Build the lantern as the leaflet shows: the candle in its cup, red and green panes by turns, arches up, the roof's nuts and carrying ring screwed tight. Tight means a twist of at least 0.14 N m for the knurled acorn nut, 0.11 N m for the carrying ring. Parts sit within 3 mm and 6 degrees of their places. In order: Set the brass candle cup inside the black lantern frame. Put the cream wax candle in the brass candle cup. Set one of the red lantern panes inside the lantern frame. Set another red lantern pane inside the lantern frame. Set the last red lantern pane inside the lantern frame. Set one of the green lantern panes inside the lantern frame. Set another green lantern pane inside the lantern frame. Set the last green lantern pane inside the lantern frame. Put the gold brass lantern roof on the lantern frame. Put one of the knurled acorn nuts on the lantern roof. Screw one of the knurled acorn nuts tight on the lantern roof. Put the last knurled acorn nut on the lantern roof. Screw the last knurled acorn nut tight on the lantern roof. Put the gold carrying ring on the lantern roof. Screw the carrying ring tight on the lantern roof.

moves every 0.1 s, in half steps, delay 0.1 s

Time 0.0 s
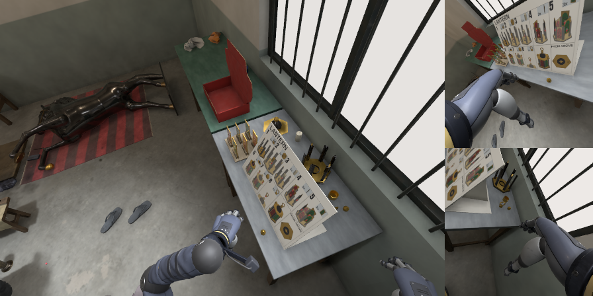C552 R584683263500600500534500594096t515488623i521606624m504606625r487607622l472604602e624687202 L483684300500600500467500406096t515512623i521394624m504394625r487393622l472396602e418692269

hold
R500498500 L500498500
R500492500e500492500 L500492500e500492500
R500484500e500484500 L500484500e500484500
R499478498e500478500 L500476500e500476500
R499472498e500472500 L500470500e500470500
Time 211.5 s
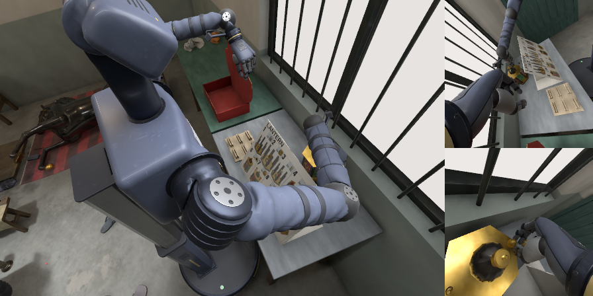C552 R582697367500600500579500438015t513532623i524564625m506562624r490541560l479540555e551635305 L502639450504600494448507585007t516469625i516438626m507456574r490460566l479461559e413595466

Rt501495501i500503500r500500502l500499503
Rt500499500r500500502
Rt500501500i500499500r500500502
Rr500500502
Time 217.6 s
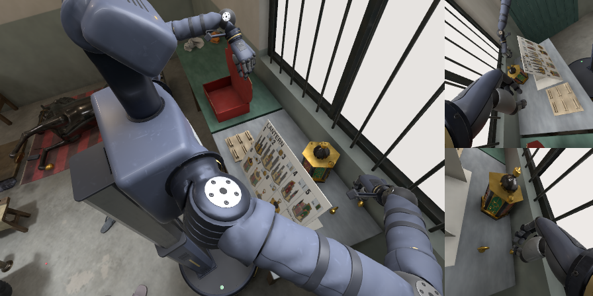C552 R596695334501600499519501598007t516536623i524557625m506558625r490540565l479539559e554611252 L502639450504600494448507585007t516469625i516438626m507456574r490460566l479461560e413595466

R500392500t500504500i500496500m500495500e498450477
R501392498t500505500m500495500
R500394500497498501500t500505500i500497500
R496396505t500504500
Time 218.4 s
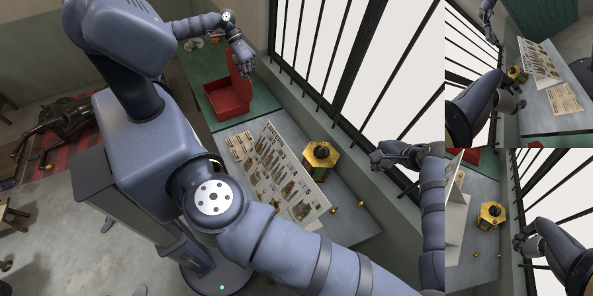C552 R595651338501600497517502599000t515542624i524550625m506550625r490540565l479539559e554595246 L502639450504600494449507585007t516469625i516438626m507456574r490460566l479461560e413595466

R466478597498498499500i498493497r500500497l501500497
R465492603r500500497
R465500603r500500497l500500498
R464500600500500500500r500500497l500500498e524490586
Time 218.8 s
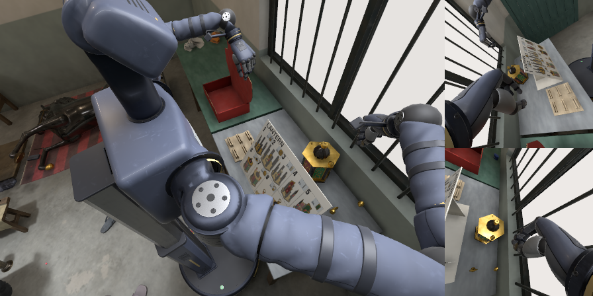C552 R588645357502600496516504599000t515543624i524550625m506550625r490540561l479539555e560592260 L502639450504600494448507585007t516469625i516438626m507456574r490460566l479461560e413595466

R460500598l500500498
R458498599498498499500r500501498l500501498
R458508599r500501498
R461522597l500501499
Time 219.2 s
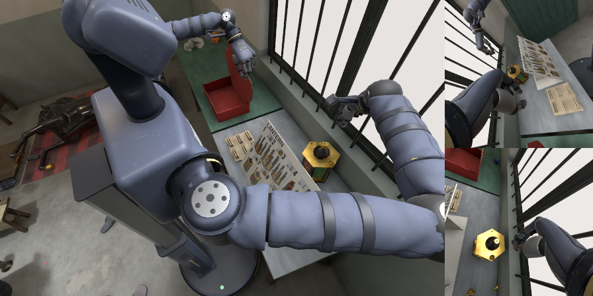C552 R580645379502600495515505599000t515543624i524550625m506549625r490540558l479540553e564591278 L502639450504600494448507585007t516469625i516438626m507456574r490460566l479461559e413595466

R471546581501500498500r499501499l500501499e499514577
R480568561l500501499
R488588534r500501499l500501499
R493600514r500502499
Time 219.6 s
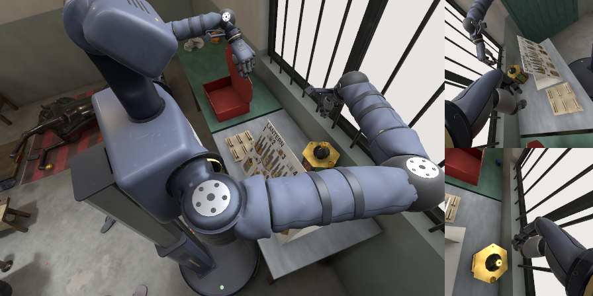C552 R573654397502600494515505599000t515543624i524550625m506549625r490542557l478541552e564594296 L502639451504600494448507585007t516469625i516438626m507456574r490460566l479461560e413596466

R497606501
R501606498e491550518
R500604500
R499596502
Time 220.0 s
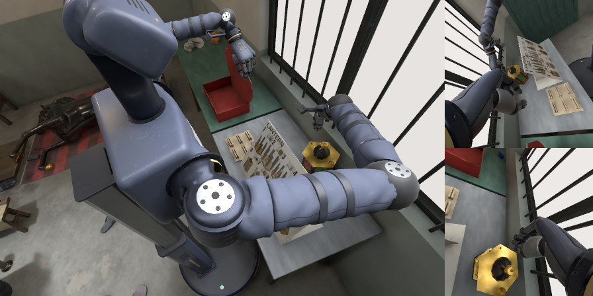C552 R572676398502600495515505599000t515543624i524550625m506549625r490543556l478542551e563606300 L502639450504600494448507585007t516469625i516438626m507456574r490460566l479461560e413595466

R500576500
R501550498
R501524498
hold
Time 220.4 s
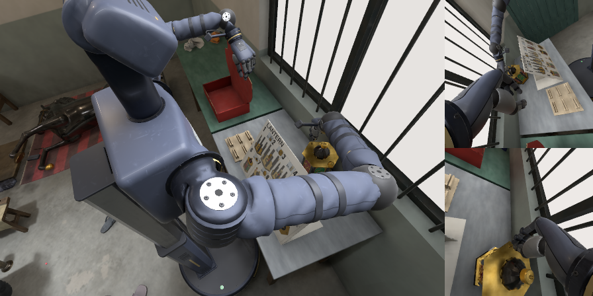C552 R572692399502600495515505599000t515543624i524550625m506549625r490543556l478542551e560615303 L502639451504600494448507585007t516469625i516438626m507456574r490460566l479461560e413595466

R500500500498498499500
hold
R500500500500500500500
hold
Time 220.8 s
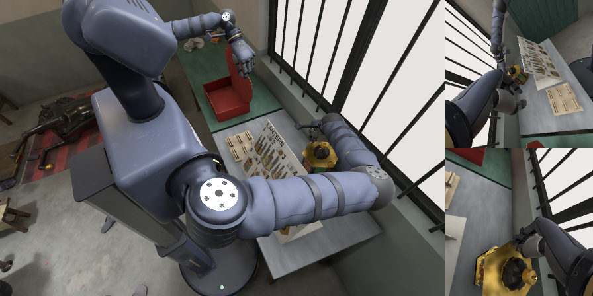C552 R572693399503600494514505599000t515543624i524550625m506549625r490543556l478542551e560615304 L502639450504600494448507585007t516469625i516438626m507456574r490460566l479461560e413595466

hold
R499476497
R497450496t501505497i499500499m500500498r500499502l500499501
R498424499t500491500i501512501m500512500r500499504l501499503e513454482
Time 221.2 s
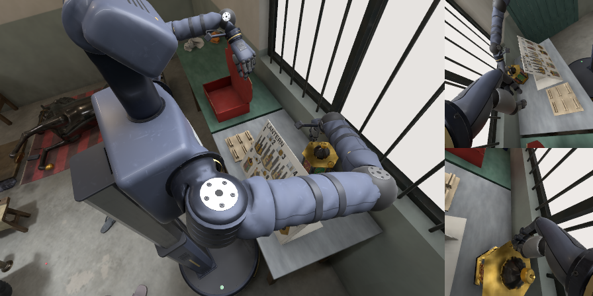C552 R572692399502600494514505599000t515543624i524550625m506549625r490543556l478542551e560614303 L502639450504600494448507585007t516469625i516438626m507456574r490460566l479461560e413595466

R499408497500498500500t500481501i501518501m501515501r500496507l501497506e514446484
R500396500t500481502i501514501m500517502r500498507l501498507e512444484
R500394500i499511500m500512501r500499505e509446485
R500392500t500495500r500501503e507446486
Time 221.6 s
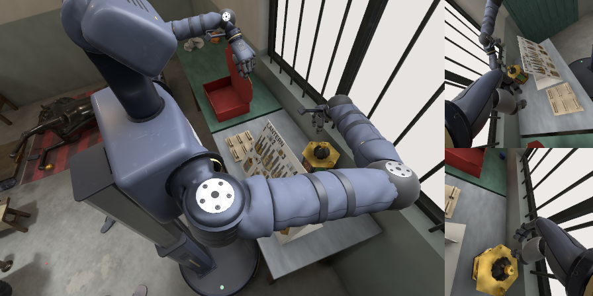C552 R572670398503600495514505599026t515526625i525566626m507567625r490540564l479539558e563604299 L502639450504600494448507585007t516469625i516438626m507456574r490460566l479461560e413595466

R501390498502498501500r500500502e506448492
R500392500l500500501e504450491
R496392498499498502500e501452494
R493400488499498502500e500450487
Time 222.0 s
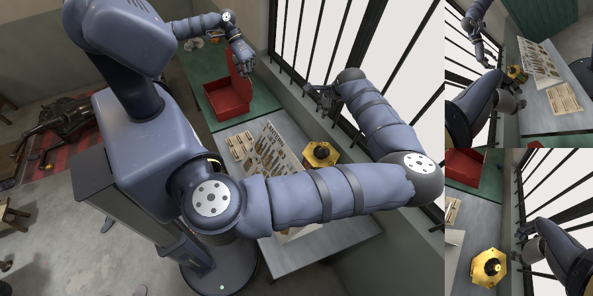C552 R572650398503600496513504599033t515523624i523571626m507571625r490540566l479539559e564593297 L502639450504600494448507585007t516469625i516438626m507456574r490460566l479461560e413595466

R486414473
R470432451500498500500
R455446432502498501500
R443466418
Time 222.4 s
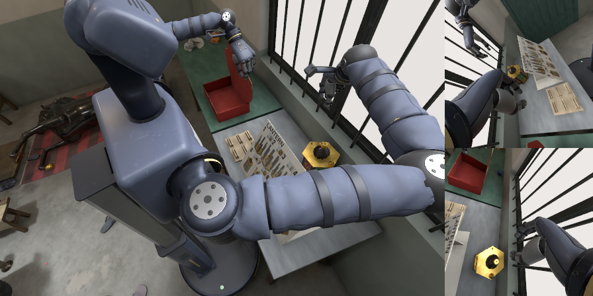C552 R567630391503600496511504599033t515523624i523571626m507571625r490540566l479539560e564584290 L502639451504600494448507585007t516469625i516438626m507456574r490460566l479461560e413596466

R436478415499498502500e493482417
R434488414499496502500
R436498415
R442502413499498502500
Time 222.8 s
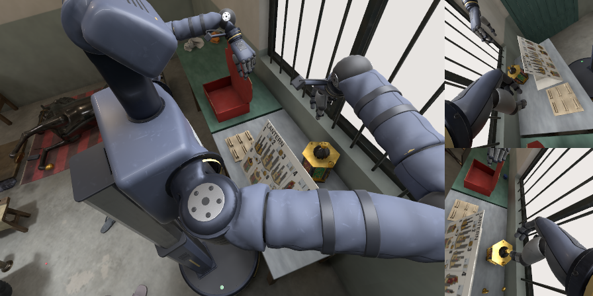C552 R554626373502600497509503600033t515523624i523571626m507571625r490540566l479539560e563580273 L502639450504600494449507585007t516469625i516438626m507456574r490460566l479461560e413595466

R449502410
R466504409501498503500
R485504409
R519502418499498502500
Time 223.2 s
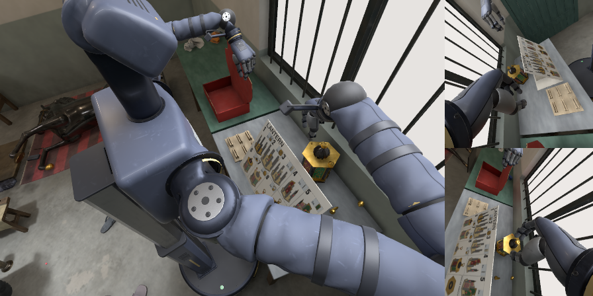C552 R545626354502600498508502600033t515523624i523571626m507571625r490540566l479539560e558583254 L502639450504600494448507585007t516469625i516438626m507456574r490460566l479461560e413595466

R551502433499496502500e460512430
R580500452e470510451
R598500465500498500500e483510474
R604500476500498500500e496508494
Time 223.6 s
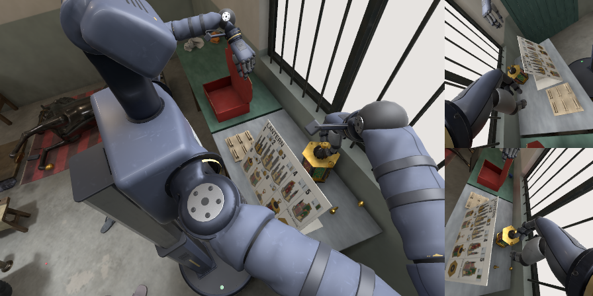C552 R557626341501600498506502600033t515523624i523571626m507571625r490540566l479539560e549586239 L502638450504600494448507585007t516469625i516438626m507456574r490460566l479461560e413595466

R605502483e506504507
R605506488500498500500e512502517
R604510491
R602522490
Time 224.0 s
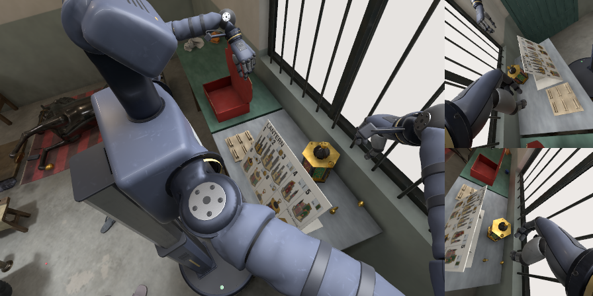C552 R579627337501600499505501600033t515523624i523571626m507571625r490540566l479539560e550587240 L502639450504600494448507585007t516469625i516438626m507456574r490460566l479461560e413595466

R595536487501498498500
R574556484
R551576486
R524594491500500500500
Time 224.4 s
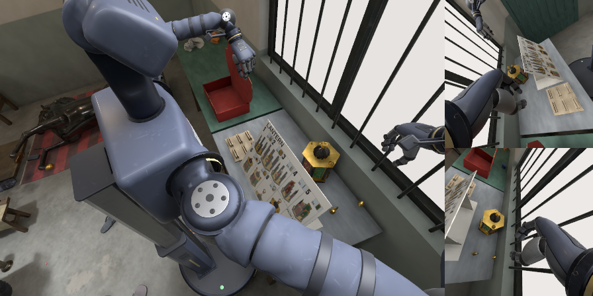C552 R597636334501600499504501600033t515523624i523571626m507571625r490540566l479539560e554590245 L502639450504600494448507585007t516469625i516438626m507456574r490460566l479461560e413595466

R508604497e501528503
R500608500501498498500e502526505
R499608502
R500606500502498501500
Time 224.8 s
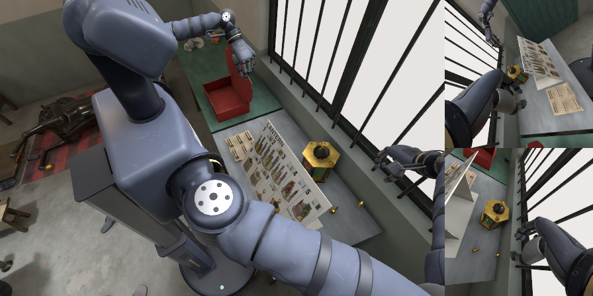C552 R599658334501600499503501600033t515523624i523571626m507571625r490540566l479539560e554596247 L502639450504600494448507585007t516469625i516438626m507456574r490460566l479461560e413595466

R501606498
R502604496
R501606498e504542524
R502606501e505542531
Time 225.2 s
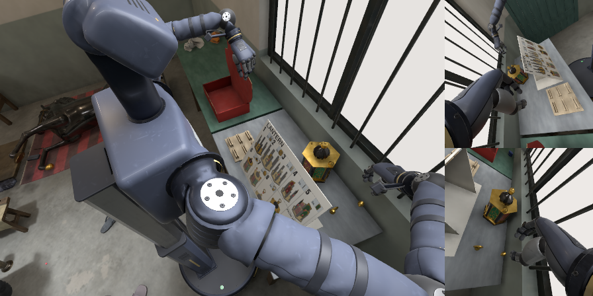C552 R600681333500600500502500600033t515523624i523571626m507571625r490540566l479539560e555606251 L502639450504600494448507585007t516469625i516438626m507456574r490460566l479461560e413595466

R501606503
R501604503
R502598501
R501576498
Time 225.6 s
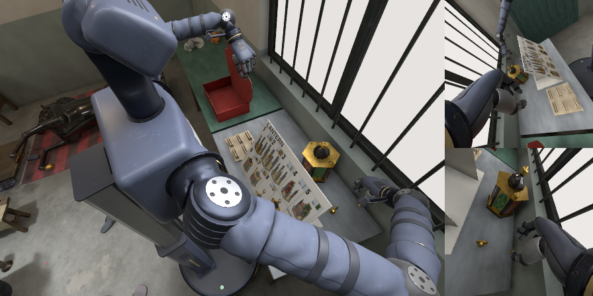C552 R600704334500600500502500600033t515523624i523571626m507571625r490540566l479539560e556616258 L502639450504600494448507585007t516469625i516438626m507456574r490460566l479461560e413595466

R499552497
R500524500
R500508500
hold
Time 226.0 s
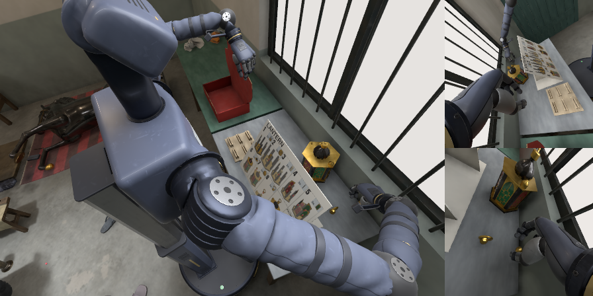C552 R600713334500600500502500600033t515523624i523571626m507571625r490540566l479539560e554624262 L502639450504600494448507585007t516469625i516438626m507456574r490460566l479461560e413595466

hold
hold
R500498500 L500504500
Re505500494 L500512500e500514500
Re505504489 L500522500e500524500
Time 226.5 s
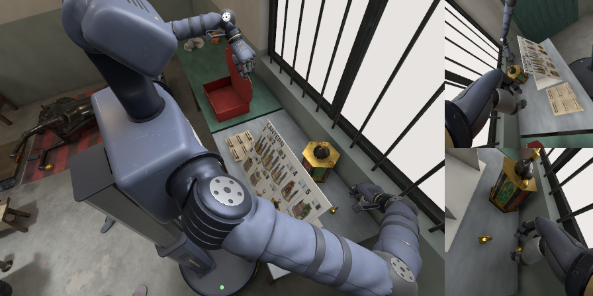C552 R600713334500600500502500600033t515523624i523571626m507571625r490540566l479539560e554624263 L502639450504600494448507585007t516469625i516438626m507456574r490460566l479461559e413595466

Re504510486 L500530500e500532500
R500496500e502510486 L500532500e500534500
Re502514486 L500536500e500536500
Re502514486 L498536499e500536500
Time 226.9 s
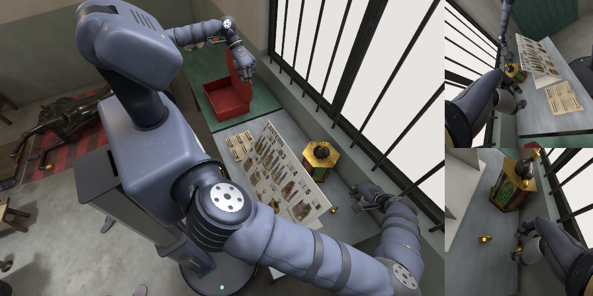C552 R600713334500600500502500600033t515523624i523571626m507571625r490540566l479539560e555626260 L502646450504600494448507585007t516469625i516438626m507456574r490460566l479461559e413601466

R500500500e503514488 L500532500e500534500
R500502500e502514490 L500528500e500530500
Re501510494 L500520500e499522502
L498512499
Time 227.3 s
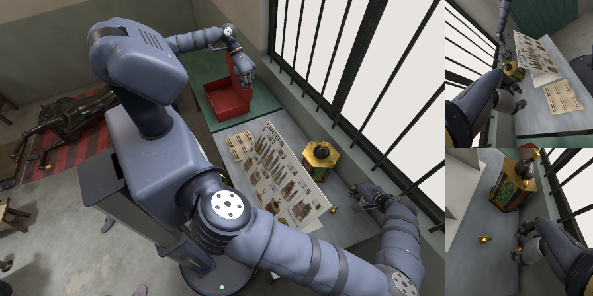C552 R600714334500600500502500600033t515523624i523571626m507571625r490540566l479539560e556629257 L502653450504600494448507585007t516469625i516438626m507456574r490460566l479461560e413609466

hold
hold
L500500500
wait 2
Rt500499500i500501500m500499500
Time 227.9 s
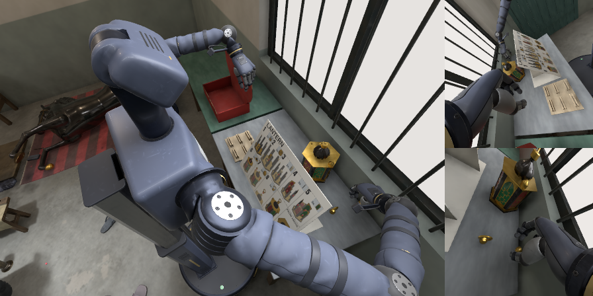C552 R600713334500600500502500600033t515523624i523571626m507571625r490540566l479539560e556629257 L502654450504600494448507585007t516469625i516438626m507456574r490460566l479461560e413610466

Rt499493502i499509502m499493497
Rt499481502i496522502m498478480
Rt500471499i494528499m499473460
Rt501473497i495524496m501482459
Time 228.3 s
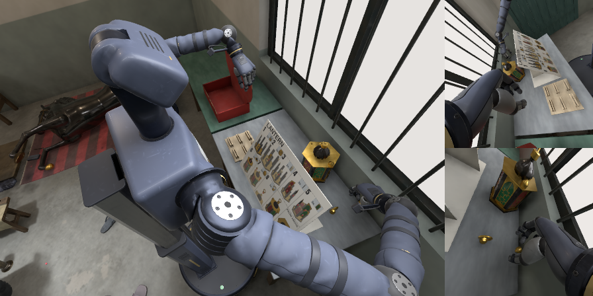C552 R600713334500600500502500600046t514510627i521587628m505554612r490540566l479539560e556630257 L502654450504600494448507585007t516469625i516438626m507456574r490460566l479461559e413610466

Ri495513496m501496472
Rm501500488
Rm500500495
Rm500500498
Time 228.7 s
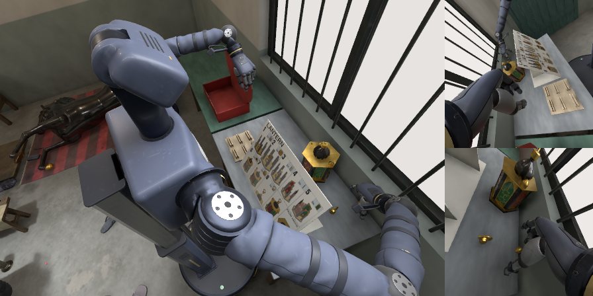C552 R600713334500600500502500600071t515488623i515605624m506544576r490540566l479539560e556630257 L502654450504600494448507585007t516469625i516438626m507456574r490460566l479461560e413610466

hold
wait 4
R500502500503496493500t499508501i500491502
R502506501504490486500t499513501i500485502
R503512499506486478500t500515501i500484501
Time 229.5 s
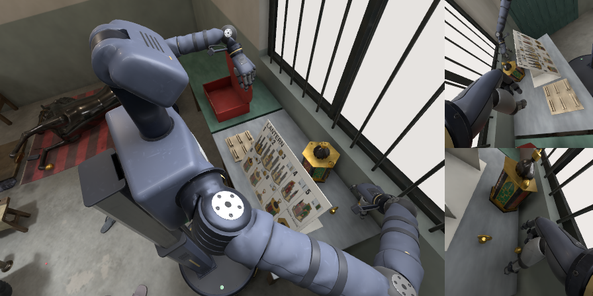C552 R600714334504600501500499600064t515493624i515600625m506544574r490540566l479539560e555630256 L502654450504600494448507585007t516469625i516438626m507456574r490460566l479461559e413610466

R503514499508484473500t500513500i500488500
R504516497507482470500t500513500i500489500
R504516497507480470500t500514500i500488500
R503516499510480469500t500513500i500488500
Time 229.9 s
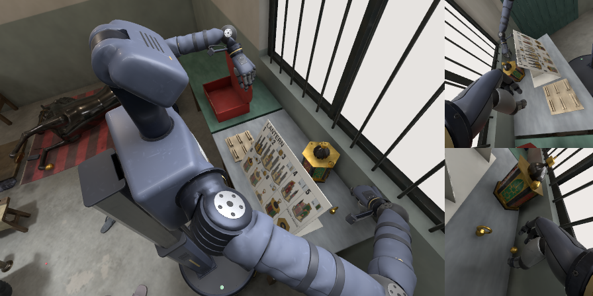C552 R602717334522597508487495599038t515510624i515582625m506544574r490540566l479539560e553633254 L502654450504600494448507585007t516469625i516438626m507456574r490460566l479461560e413610466

R503516499510482469500t500510500i500488500
R503518499509482471500t500509500i500495500
R504518497509480471500t500502500i500495500
R505518498510480469500t500503500
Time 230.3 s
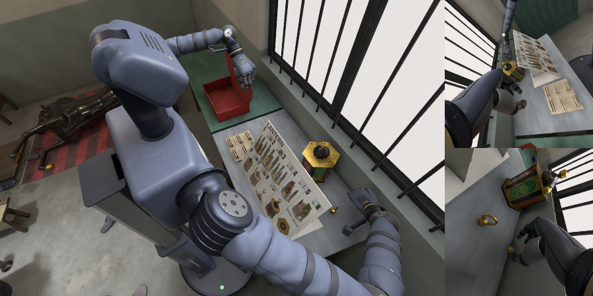C552 R603719334539590517474493596020t515522624i515571626m506544574r490540566l479539560e549638250 L502654450504600494448507585007t516469625i516438626m507456574r490460566l479461559e413610466

R504518500508482468500t500502499i500495499l500500499
R504518500508482468500t501508498i501491498m500500498r500500498l500501498
R505518498507480470500t500501500i500501500m500500501r500500499l501500500e475540497
R504518497509480471500i500503501m500500501r500500501l500500501e473542501
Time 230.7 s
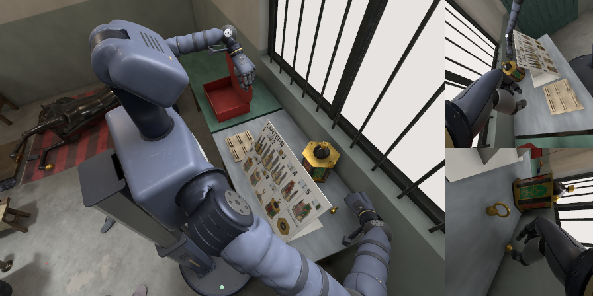C552 R605723334555578529459494591013t515526624i516565625m506544574r490540566l478539559e543647249 L502654450504600494448507585007t516469625i516438626m507456574r490460566l479461560e413610466

R505516498509482471500i499504501r500500501l500500501e469546505
R504514497507486477500e470542508
R503510499503490484500e479530508
R500506500502496492500
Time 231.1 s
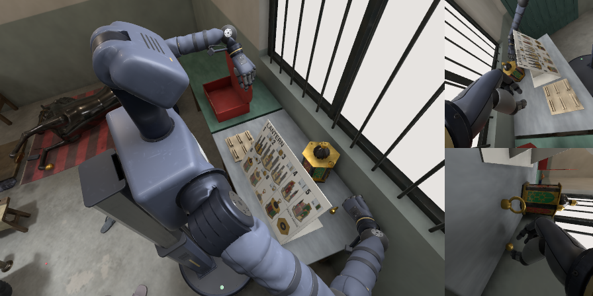C552 R606726334565564542446499584015t515525624i515568625m506544575r490540566l478539560e537656250 L502654450504600494448507585007t516469625i516438626m507456574r490460566l479461560e413610466

R500502500
hold
hold
hold
R506506505
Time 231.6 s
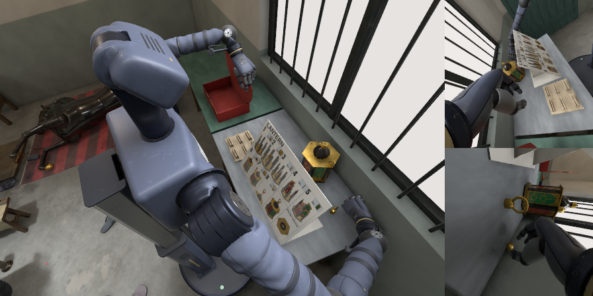C552 R606726334566562543445500584015t515525624i515568625m506544575r490540566l478539560e536658250 L502654450504600494448507585007t516469625i516438626m507456574r490460566l479461560e413610466

R515514511
R517518515
R518518513
R518516513501500498500
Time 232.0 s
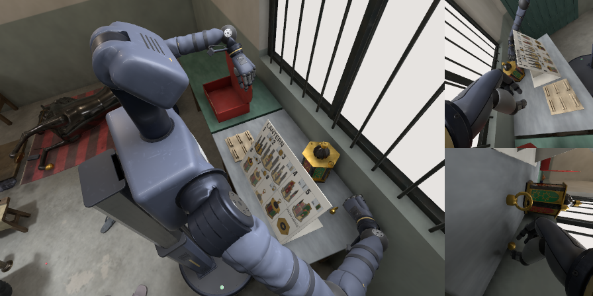C552 R609729336566562543445500584015t515525624i515568625m506544575r490540566l478539560e537660255 L502654450504600494448507585007t516469625i516438626m507456574r490460566l479461559e413610466

R517514510
R508508506500500500500
hold
hold
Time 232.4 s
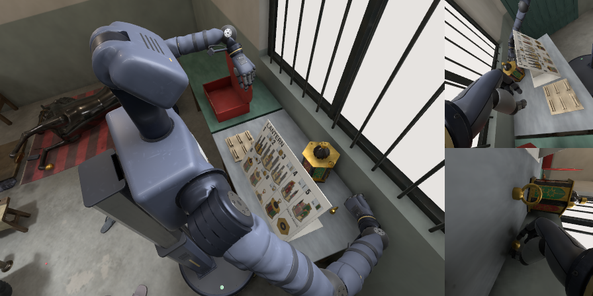C552 R611732338566561543445500584014t516527624i515568625m506544575r490540566l478539560e537662260 L502654450504600494449507585007t516469625i516438626m507456574r490460566l479461559e413610466

Rt498502501i500496500
Rt498504501i500495500
Ri500495500
Rt498500500i500494500
